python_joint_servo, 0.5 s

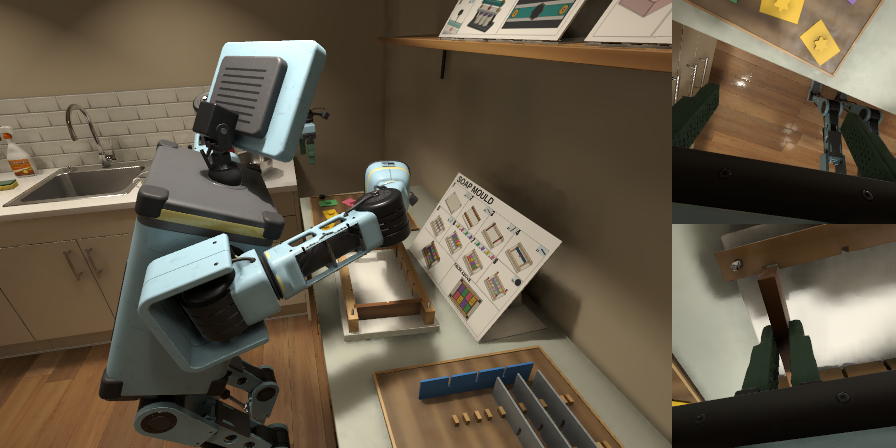R joints 127 -5 -102 66 -74 83 82, 522 81 109, 0 0 -100, -24 -97 0, 11. L joints 20 118 19 105 121 -94 23, 397 447 281, 0 0 -100, 0 -100 0, 110. Torso joints 417. Base. Camera 117 -729 674, 26 83 -49, 94 -33 -4
right.servo_j([2.215, -0.088, -1.789, 1.148, -1.289, 1.443, 1.435])
right.gripper.move(0.011)
left.servo_j([0.353, 2.068, 0.331, 1.839, 2.107, -1.635, 0.393])
left.gripper.move(0.110)
torso.move(0.417)
base.move(0.000, 0.000, 0.000)

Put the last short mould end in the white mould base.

right.servo_j([2.196, -0.090, -1.800, 1.149, -1.302, 1.425, 1.437])
right.gripper.move(0.000)
